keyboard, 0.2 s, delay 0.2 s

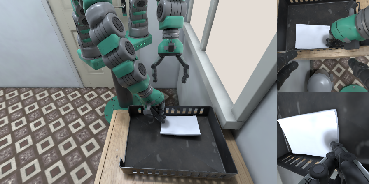R 83 485 368, 52 85 -11, -83 53 18, 0, tips 0 24 142, 12 21 157, -12 20 157. L 99 352 447, -3 88 -47, -98 6 18, 92, tips 0 56 145, 12 -54 146, -12 -54 146. Camera 1326, -5 68 73, 100 7 0

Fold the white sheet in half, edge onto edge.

R> r13 s1 thumb 0 1 -1 index 0 -6 -2 middle 0 -1 0 L> x1
